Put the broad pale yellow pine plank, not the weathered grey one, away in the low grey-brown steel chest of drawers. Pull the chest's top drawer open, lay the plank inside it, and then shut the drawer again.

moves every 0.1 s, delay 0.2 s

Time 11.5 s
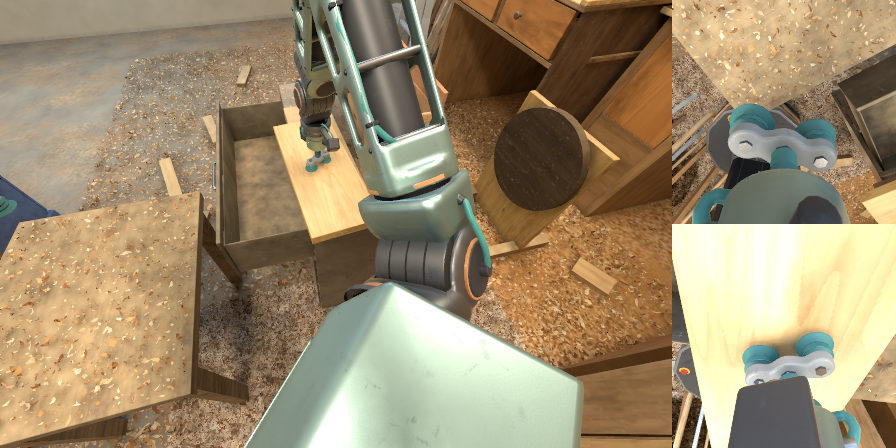C555 R487629389500600500573500568000e497511345 L378577305500600501551499586040e425516238

R500497499
R500489499
R500481499
R500477499
R500481500
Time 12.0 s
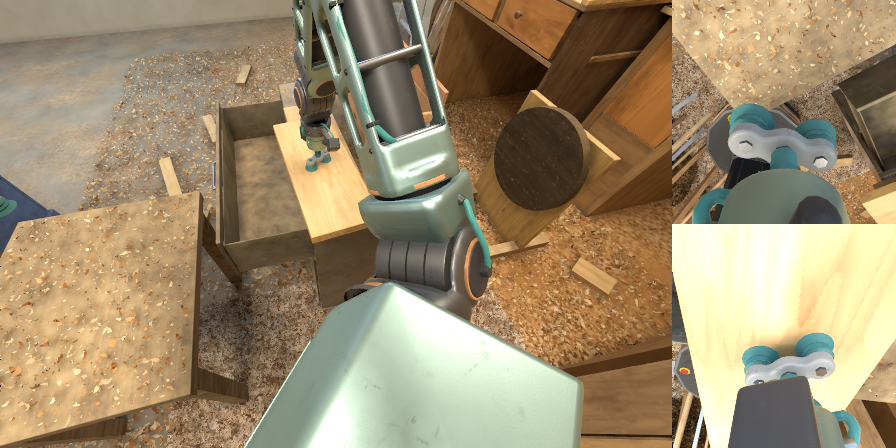C555 R488626388500600500573500568000e498508342 L378577305500600501551500586040e425516237

hold
R500496500
hold
hold
hold
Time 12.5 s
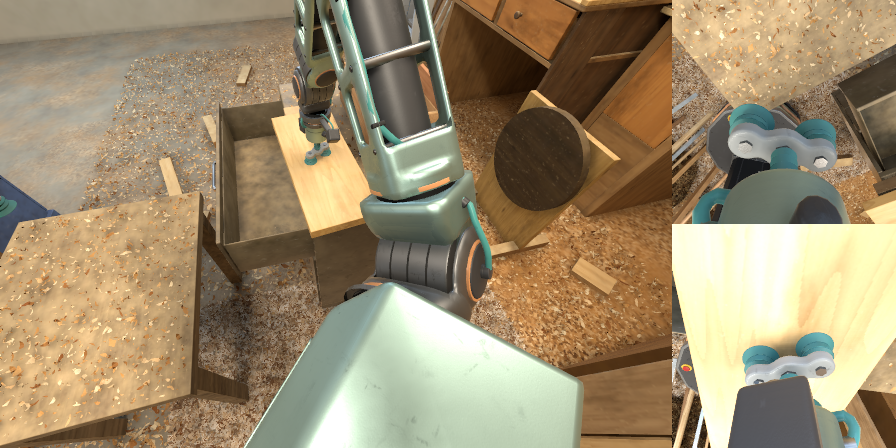C555 R487623388500600500573500568000e499506340 L378577305500600501551500586040e425516237

hold
R500496499
hold
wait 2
R489496504
R476495510500501500500
